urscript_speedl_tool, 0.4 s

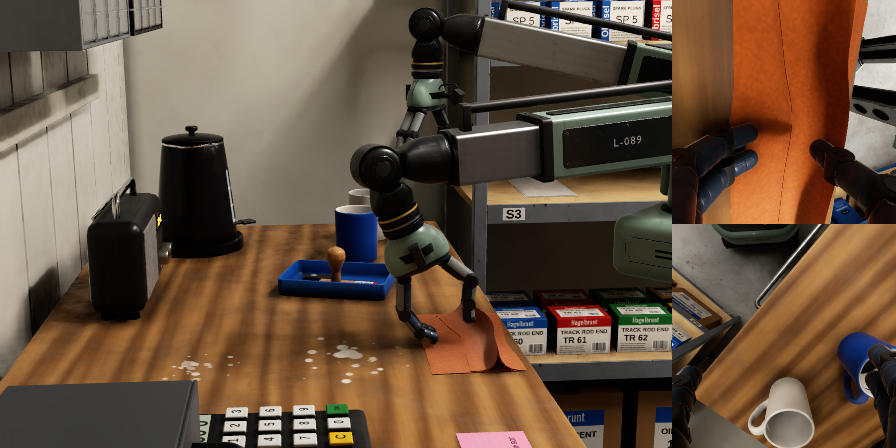R 167 302 1888, 0 100 0, -67 0 -74, 126, tips 0 -75 146, 12 74 147, -12 74 147. L 152 453 1355, 41 91 2, 91 -41 4, 40, tips 0 29 146, 12 -28 147, -12 -28 147. Camera 1365, 0 22 97, 100 1 0

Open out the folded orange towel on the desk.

speedl(in_tool([0.000, 0.000, 0.000, 0.00, 0.00, 0.00]), a=5) # right
rq_move(0) # right
set_thumb([0.000, 0.000, 0.000]) # right
set_index([0.000, 0.000, 0.000]) # right
set_middle([0.000, 0.000, 0.000]) # right
speedl(in_tool([0.002, -0.003, 0.005, 0.00, 0.00, 0.00]), a=5) # left
rq_move(175) # left
set_thumb([0.000, 0.000, 0.000]) # left
set_index([0.000, 0.000, 0.000]) # left
set_middle([0.000, 0.000, 0.000]) # left
